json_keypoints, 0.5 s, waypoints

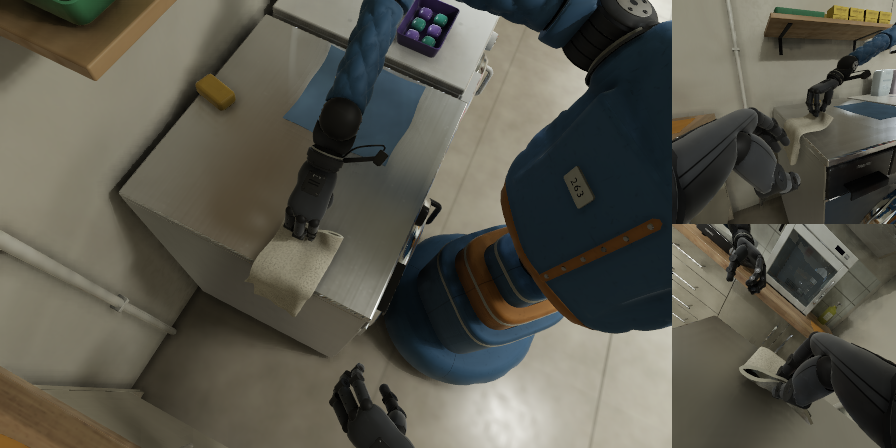R 585 -163 898, 15 17 -97, 66 71 23, 0, tips 17 35 124, 24 52 125, 6 50 125, -13 48 121. L 571 128 913, -25 -62 -74, -66 67 -34, 42, tips 17 -18 124, 26 -76 124, 6 -76 124, -15 -76 121. Camera 694 107 1618, -21 -34 -92, -94 32 9
{"right": {"points": [566.8, -182.7, 1014.6, 578.4, -169.8, 895.5, 591.7, -155.6, 900.0], "thumb": [17.0, 34.5, 124.5], "index": [23.9, 51.8, 125.3], "middle": [5.6, 50.3, 124.9], "ring": [-12.6, 47.6, 121.3]}, "left": {"points": [601.2, 203.4, 1002.3, 551.0, 149.1, 902.9, 591.9, 107.8, 924.0], "thumb": [16.5, -17.8, 123.5], "index": [26.2, -75.9, 124.2], "middle": [5.6, -76.3, 124.3], "ring": [-15.2, -76.2, 121.1]}}

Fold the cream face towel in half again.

{"right": {"points": [535.4, -220.2, 1014.0, 547.1, -207.4, 894.8, 560.3, -193.2, 899.3], "thumb": [21.7, 71.3, 106.7], "index": [22.0, 29.1, 114.7], "middle": [5.6, 39.7, 119.0], "ring": [-13.0, 47.2, 121.2]}, "left": {"points": [601.3, 204.2, 1002.2, 551.0, 149.1, 903.2, 592.0, 107.9, 924.7], "thumb": [16.6, -17.5, 123.5], "middle": [5.6, -76.4, 124.2], "ring": [-15.3, -76.2, 121.0]}}
